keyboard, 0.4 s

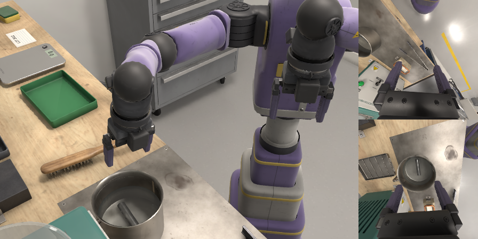R -104 533 519, -15 98 9, 83 8 55, 68. L 198 438 518, 0 100 0, 99 0 -13, 68. Camera 748, -1 66 75, 100 1 0

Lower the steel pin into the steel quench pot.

esc
